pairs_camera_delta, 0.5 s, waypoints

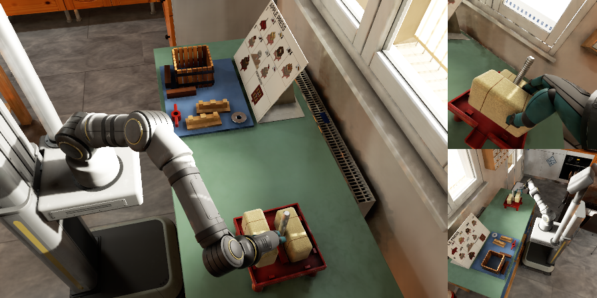R 97 232 866, 1 35 94, 96 -28 10, 47, tips 12 8 105, 18 68 105, 4 68 105. Base. Camera 987, 1 -63 -78

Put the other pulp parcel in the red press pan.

position x=+20 y=-2 z=+3 rotation rx=+0.1 ry=+0.3 rz=+0.1 grip=-15 thumb thumb_x=+4 thumb_y=+36 thumb_z=-10 index index_x=-1 index_y=-21 index_z=-5 middle middle_x=+0 middle_y=-12 middle_z=-3 | base forward=+0 left=-1 turn_left=+0.0
